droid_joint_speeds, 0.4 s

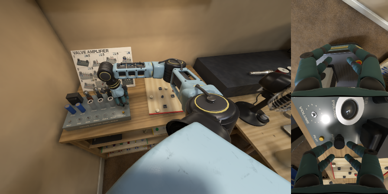R joints 71 48 -75 101 78 -105 93, 448 -237 924, -14 -16 -98, 74 -67 0, 33, tips 19 -24 131, 19 25 131, -19 21 130, -19 -21 130. L joints -1 30 -87 42 -152 13 50, 51 316 418, -10 0 -99, 98 -17 -10, 40, tips 19 28 131, 19 -28 131, -19 -28 131, -19 27 131. Torso joints 703. Base. Head -47 50. Camera 105 -56 1398, 44 -47 -77, -73 -68 0

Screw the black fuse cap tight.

[0.10, 0.14, -0.16, 0.27, -0.25, 0.26, -1.76, 0.71, 0.000, 0.000, 0.000, 0.000, 0.000, 0.000, 0.000, 0.003, 0.001, 0.000, -0.003, 0.002, 0.00, 0.00, 0.00, 0.00, 0.00, 0.00, 0.00, 0.64, 0.000, 0.000, 0.000, 0.000, 0.000, 0.000, 0.000, 0.000, 0.000, 0.000, 0.000, 0.000, 0.000, 0.000, 0.000, 0.000, 0.00, 0.00]
